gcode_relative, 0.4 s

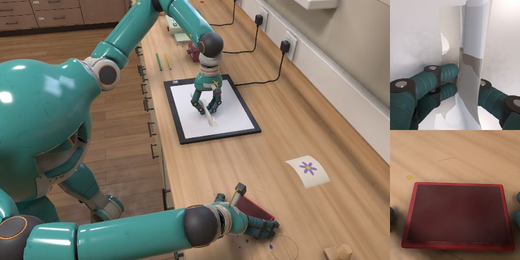R 680 106 17, 14 74 -66, 99 -14 5, 126, tips 0 -76 145, 12 74 147, -12 74 147. L 398 393 29, -1 -4 -100, -65 -76 3, 1, tips 0 13 145, 12 -5 146, -12 -5 146. Camera 796 -318 660, -40 63 -66, 85 53 1

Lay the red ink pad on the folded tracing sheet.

T1 G91 G1 X0.0 Y-0.1 Z0.0
T2 G91 G1 X0.5 Y0.0 Z-0.5 A-1.3 B1.2 C0.0 S0.0
